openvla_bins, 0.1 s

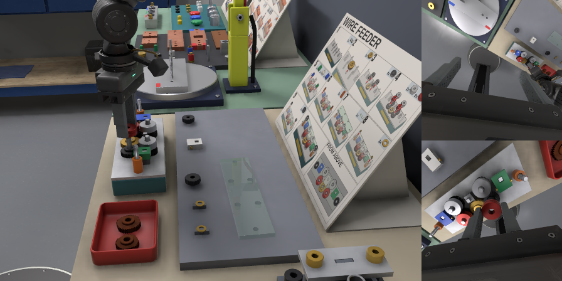R -163 -27 908, 2 88 47, -23 46 -86, 35. L -174 -470 1016, 2 88 47, 38 43 -82, 110. Camera 504, -2 -88 -47

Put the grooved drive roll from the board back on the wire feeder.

128 129 128 128 128 128 70 128 128 128 128 128 128 255
